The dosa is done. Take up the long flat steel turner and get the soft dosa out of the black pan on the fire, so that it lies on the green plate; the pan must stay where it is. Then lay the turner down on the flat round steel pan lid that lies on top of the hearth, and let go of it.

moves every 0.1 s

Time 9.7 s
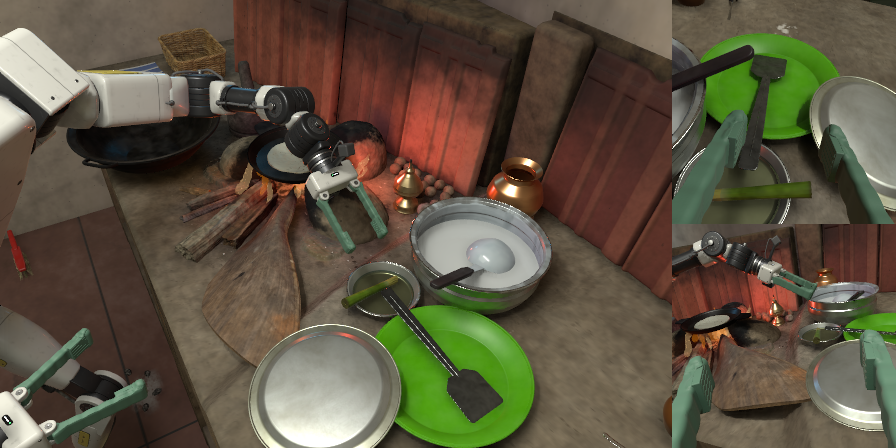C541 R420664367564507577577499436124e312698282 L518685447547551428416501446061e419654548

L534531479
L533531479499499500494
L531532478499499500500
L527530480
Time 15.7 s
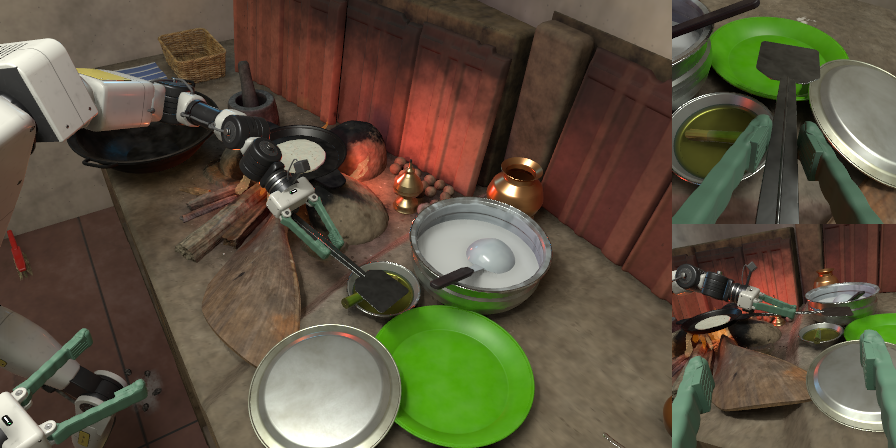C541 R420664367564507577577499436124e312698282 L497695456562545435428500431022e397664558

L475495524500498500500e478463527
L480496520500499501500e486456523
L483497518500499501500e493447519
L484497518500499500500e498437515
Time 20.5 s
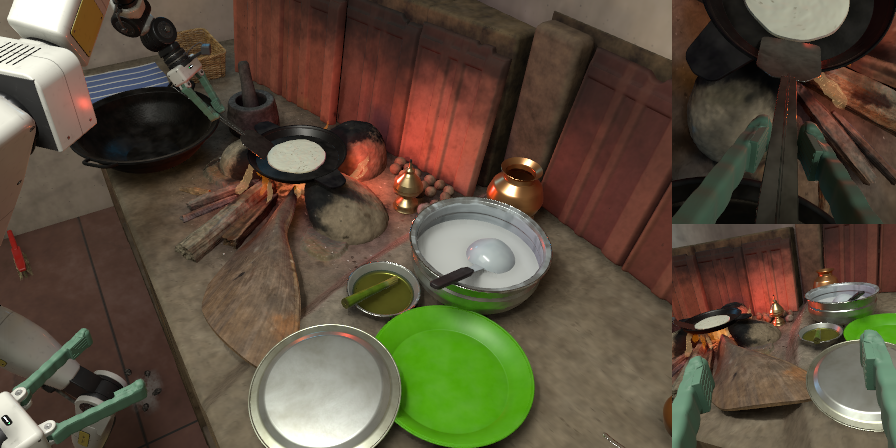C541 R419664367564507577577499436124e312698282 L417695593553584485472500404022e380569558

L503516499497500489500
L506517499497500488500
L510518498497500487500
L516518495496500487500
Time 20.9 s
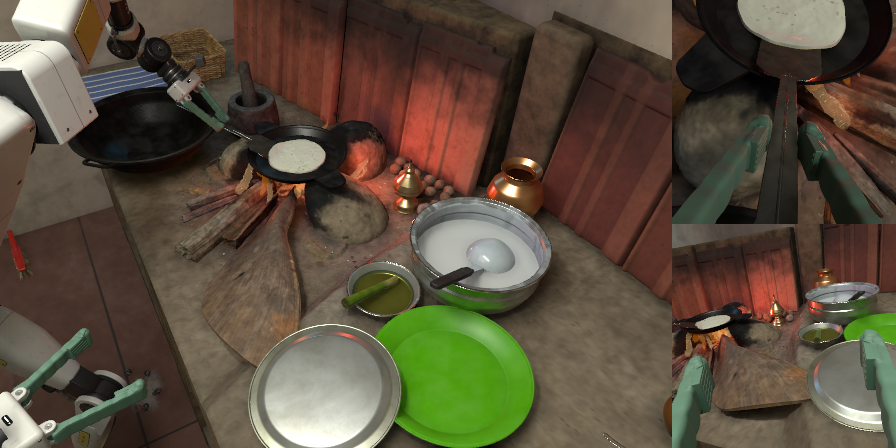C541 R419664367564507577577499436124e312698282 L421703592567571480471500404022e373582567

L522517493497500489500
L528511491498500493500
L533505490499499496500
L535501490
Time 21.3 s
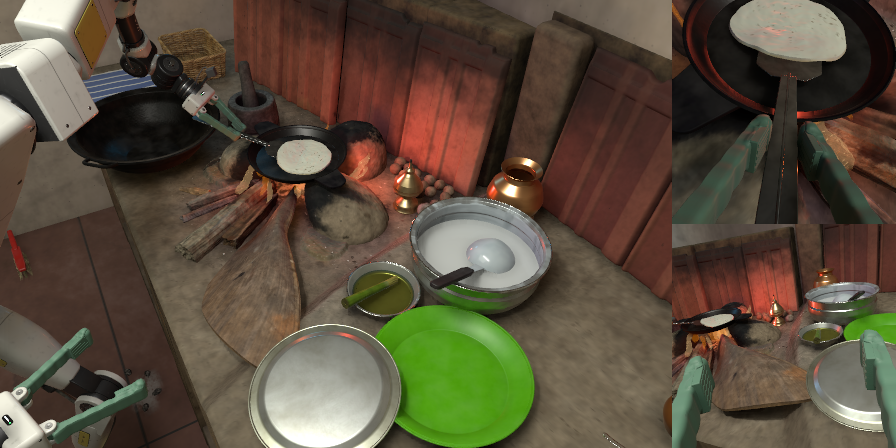C541 R420664367564507577577499436124e312698282 L434707588574564478472500404022e373592571

L535500489
L535500490
L534500490500500499500
L530500491
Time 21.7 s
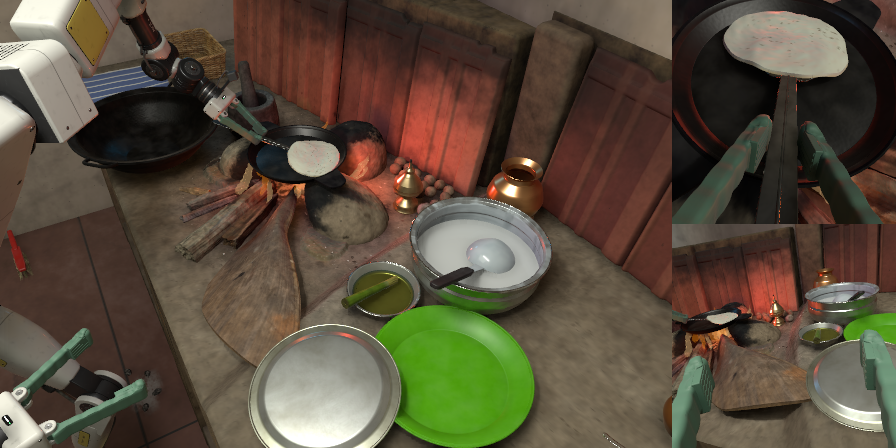C541 R420664367564507577577499436124e312698282 L449707583574563478472500404022e376591570

L526499492
L521499494499500498500
L515499495499500496500
L507500498498500492500
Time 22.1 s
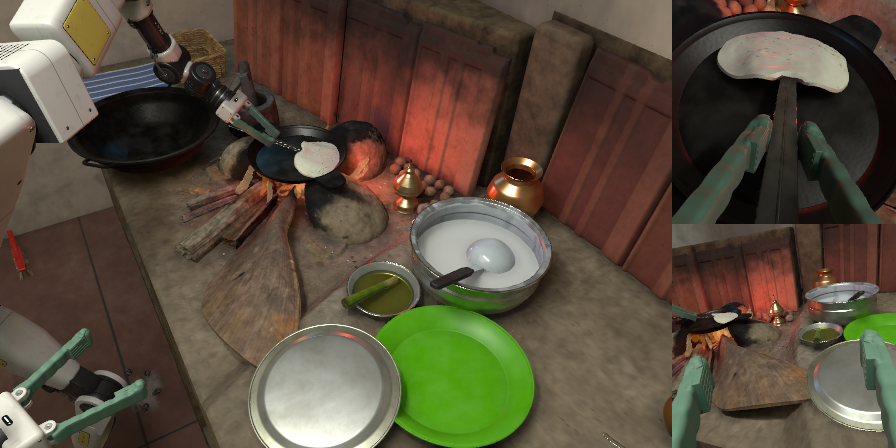C541 R420664367564507577577499436124e312698282 L457707581577560477472500404022e377593571

L500500501497500489500
L496500501497500488500
L495497501497500488500
L491487502496502489500
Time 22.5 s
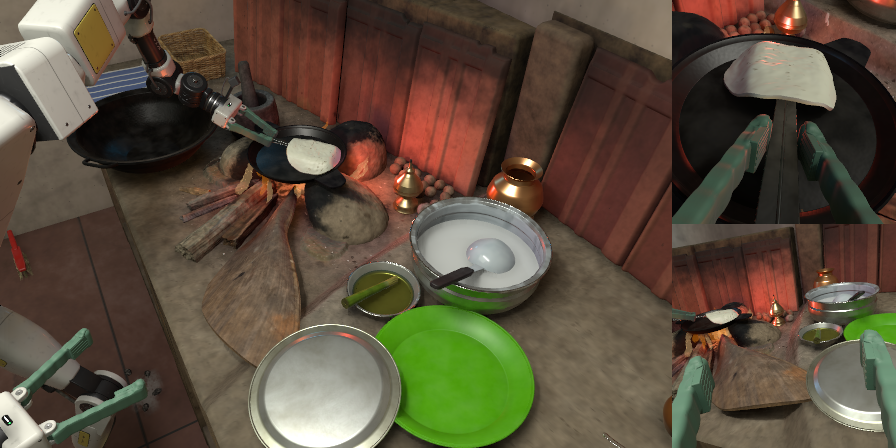C541 R420664367564507577577499436124e312698282 L455706581586545474471500404022e377603574

L486477503496504489500e491513504
L486476503497503491500e487508504
L490481502498502493500e491504502
L495490501e496502501
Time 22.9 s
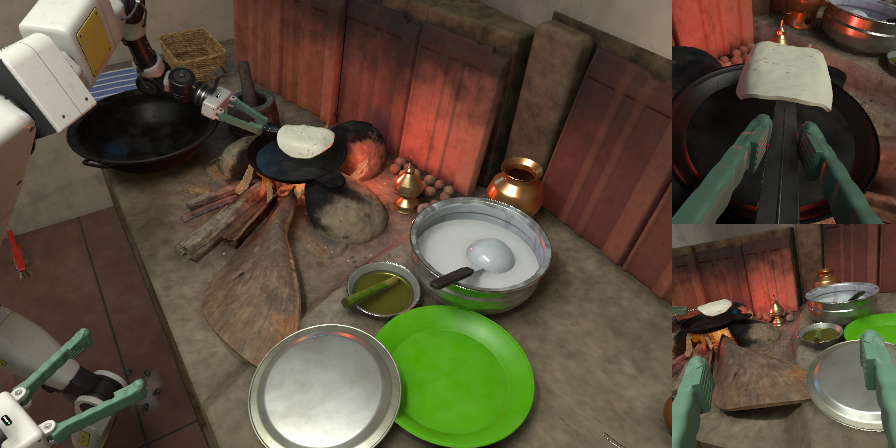C541 R419664367564507577577499436124e312698282 L450697582589534469467500405022e373607575

Le499503501
L500500500500501499500
hold
hold
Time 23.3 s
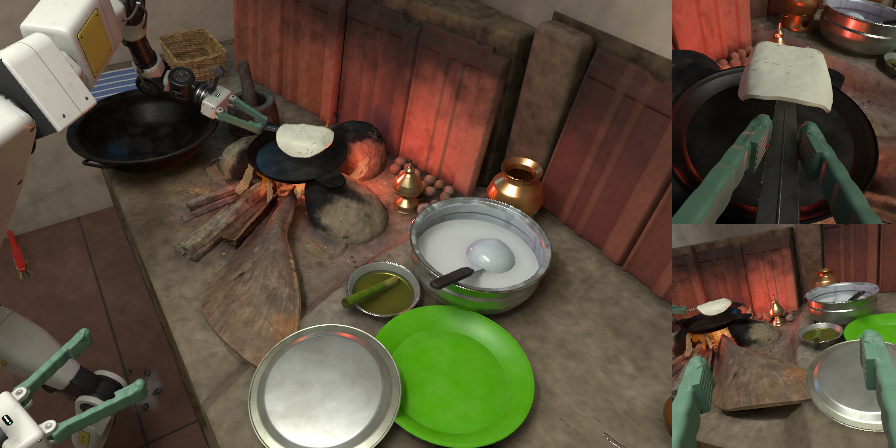C541 R420664367564507577577499436124e312698282 L450697583589533468466500406022e373607575

L500500500
hold
L500500499
L501499490e493494500
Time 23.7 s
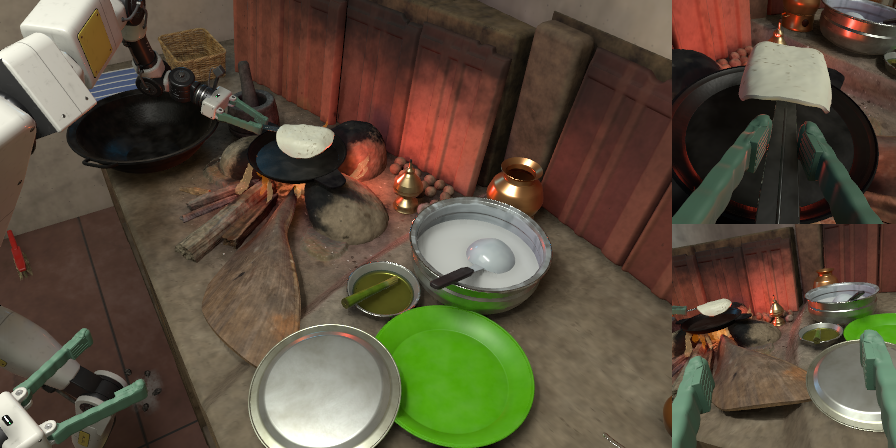C541 R420664367564507577577499436124e312698282 L450697582589534468466500406022e373608575

L502498477500501500500e489489500
L504496464500502500500e492483498
L505495454500503500500
L505496449499503500500
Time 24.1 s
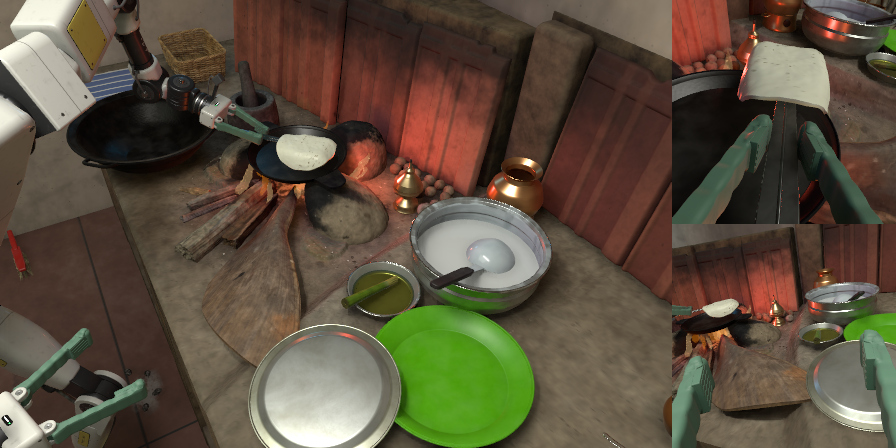C541 R420664367564507577577499436124e312698282 L452696565588534467464501407022e370601574

L505496449499503500500
L507496449500504500500
L508496449500504500500
L509497449499504499500
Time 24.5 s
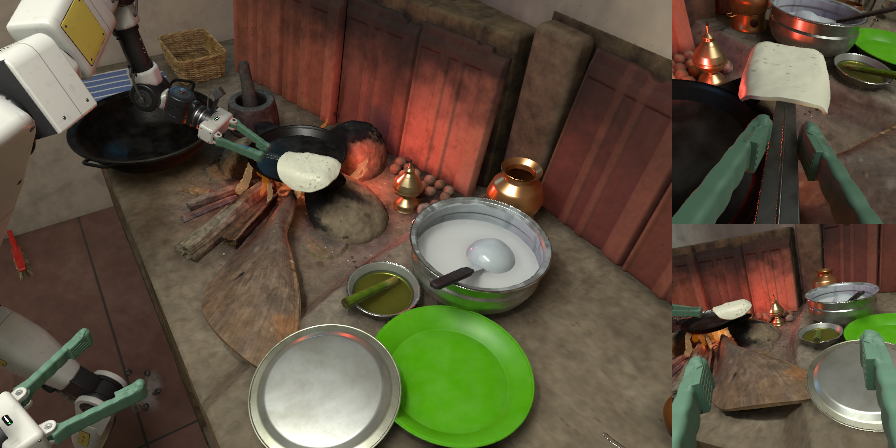C541 R420664367564507577577499436124e312698282 L455694542586534463460500408022e371597573

L510498449499504499500
L511499450500505500500
L512499451500505500500
L514499450499505500500
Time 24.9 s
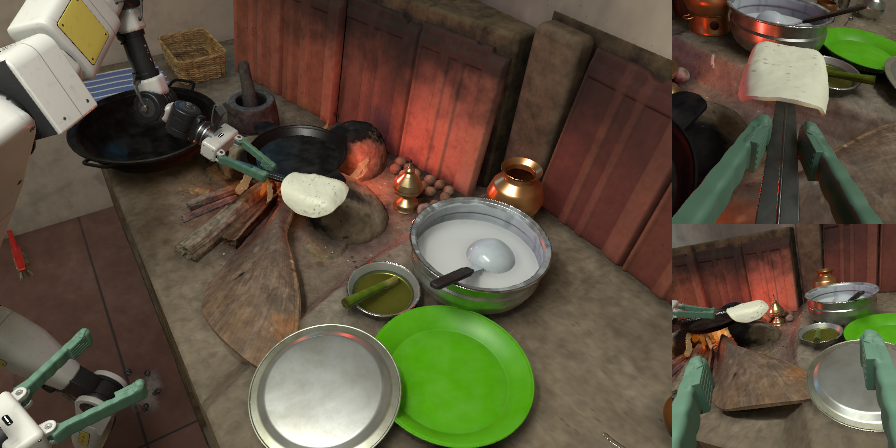C541 R420664367564507577577499436124e312698282 L461694519584534457454500411022e374599573

L516500450499505500500
L517501452500505500500
L518500452500506499500
L519501453500506499500
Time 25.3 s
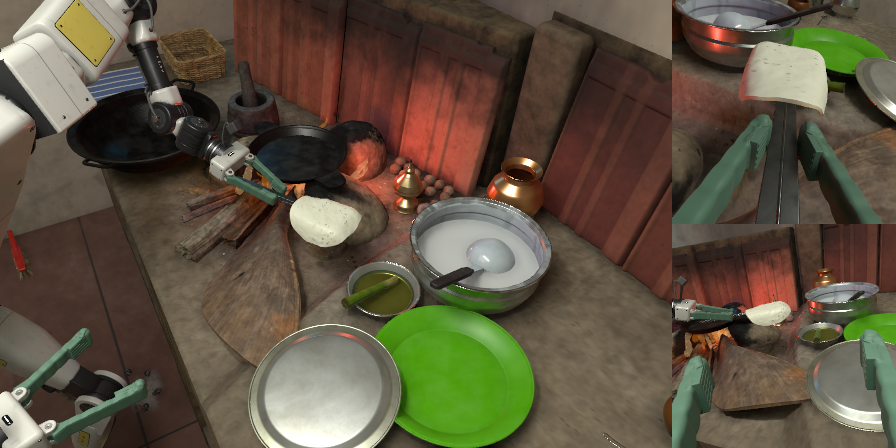C541 R420664367564507577577499436124e312698282 L468695497580533450447501415022e379608574

L520502453500506500500
L521502453499506500500
L521502454499506500500
L522502455500505500500
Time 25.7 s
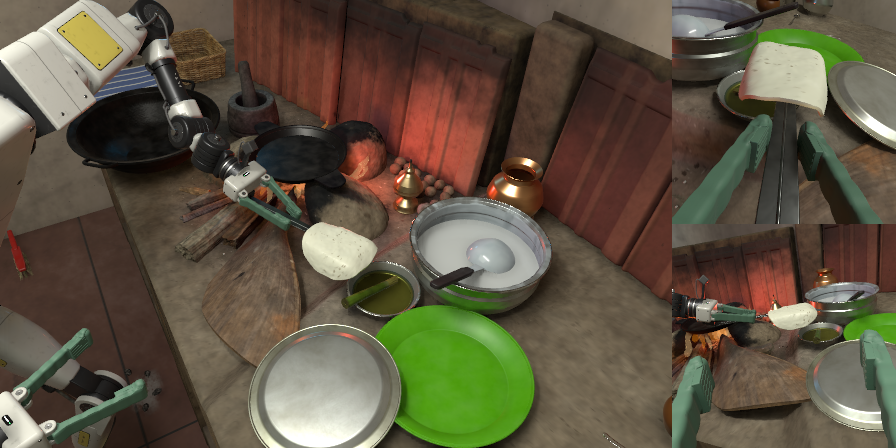C541 R420664367564507577577499436124e312698282 L478696476575533443440500420022e386623573

L524502456500504500500
L527503458500504501500
L529504462501504501500
L530503465501503501500
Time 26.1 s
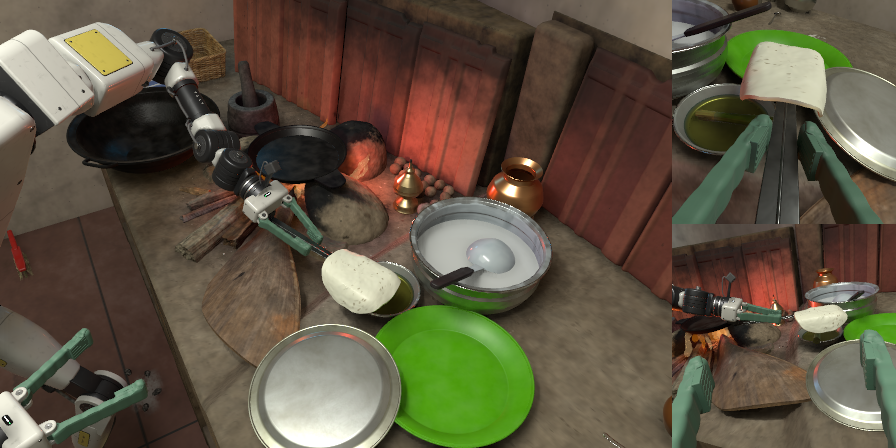C541 R420664367564507577577499436124e312698282 L490698458571535439435500424022e397639567

L531504466e530525479
L533504468501501501500e531523476
L535504471
L534505473501500502500
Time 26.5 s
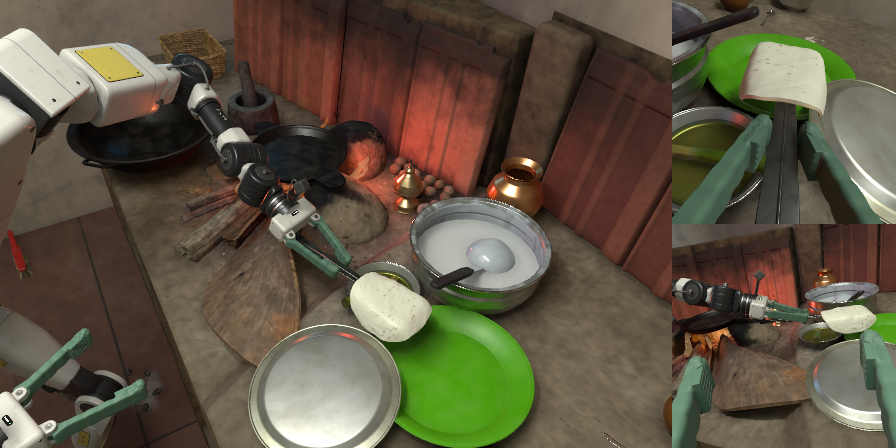C541 R420664367564507577577500436124e312698282 L505700444570537438434500425022e410650557

L535505474502500502500
L535505475502500502500
L535505475502499502500
L533508476503499503500
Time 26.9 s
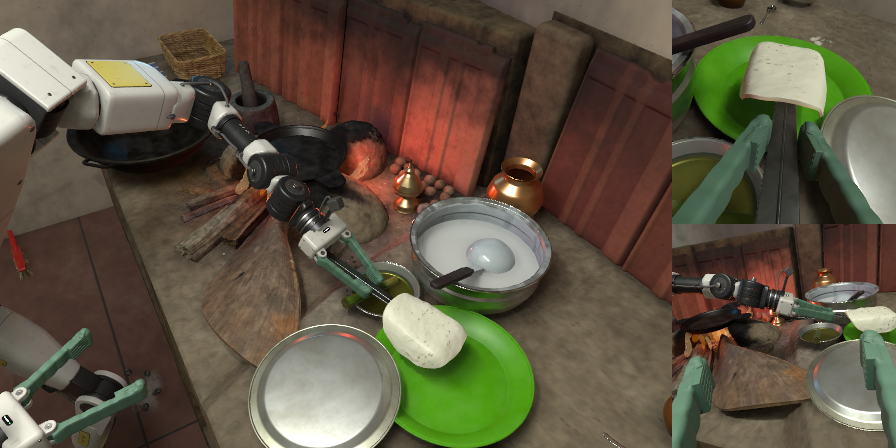C541 R420664367564507577577499436124e312698282 L521702432568542440434500425022e422657543

L530511476505500505500
L527514478507500508500
L523516481508499509500e528492463
L516510486509499509500e525487467
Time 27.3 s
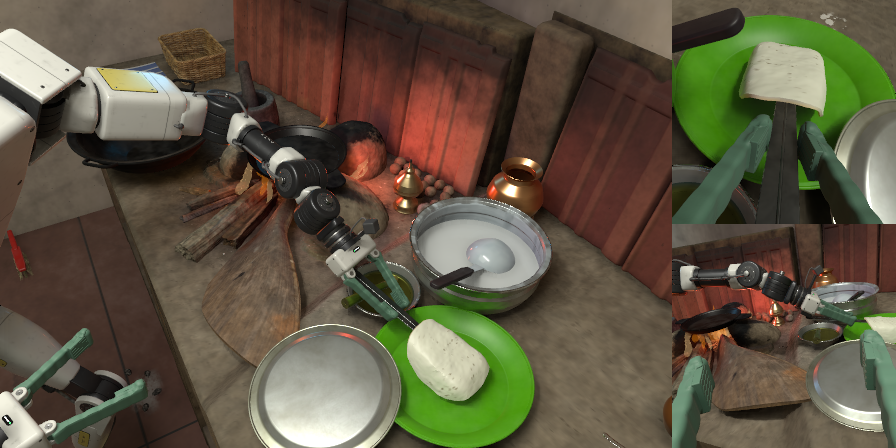C541 R420664367564507577577499436124e312698282 L532709423562556445434500425022e435657526

L510501492509500509500
L504493497509500510500
L499489501508500510500
L494487505508499509500
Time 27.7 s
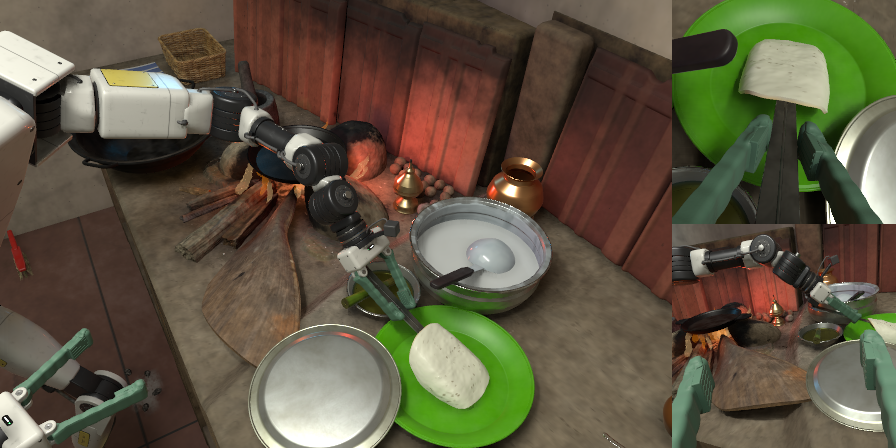C541 R420664367564507577577499436124e312698282 L533706422552571453434500425022e443649516

L489488509507500508500
L484490514506500506500
L480493518504500504500
L478496520502500503500
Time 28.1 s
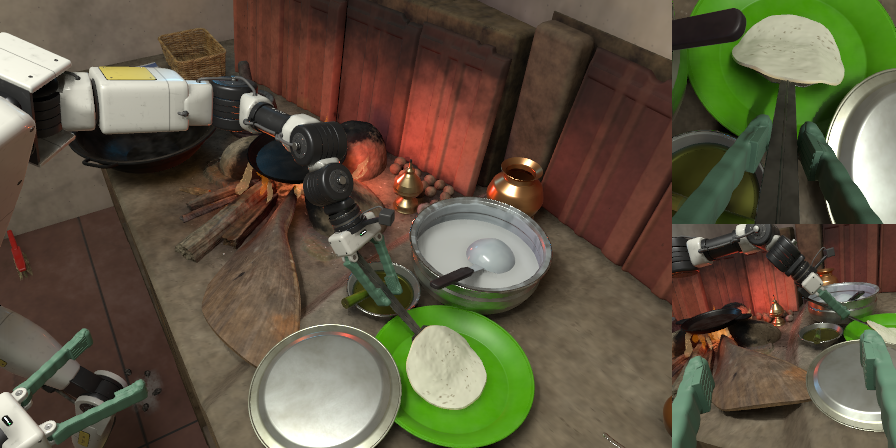C541 R420664367564507577577500436124e312698282 L526702429547579460434501425022e444643517

L478498519
L478499519501501501500
L478497519501500501500
L477492519499500500500
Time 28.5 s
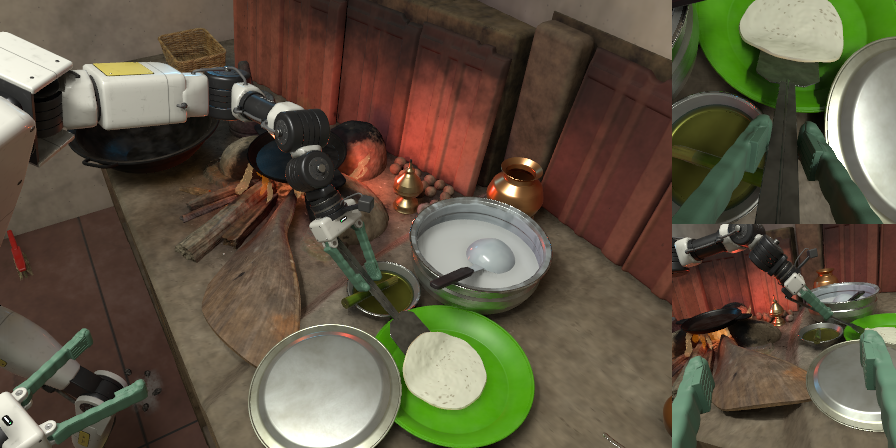C541 R420664367564507577577500436124e312698282 L516701437546580461434501425022e440642527

L477488520497500497500
L481486518494501493500
L484486514490501490500
L488488510490500490500
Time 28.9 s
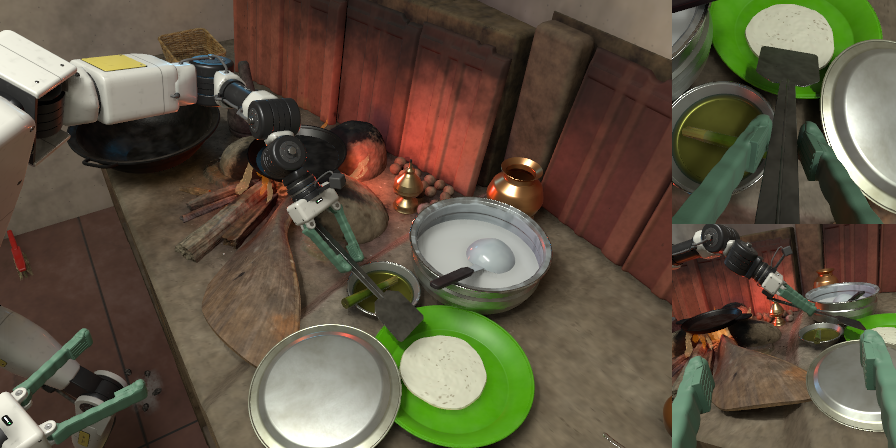C541 R419664367564507577577499436124e312698282 L508695445554569453434500425022e428642543

L492491507493500492500
L496495503496501496500
L499499501
L500500500499500500500
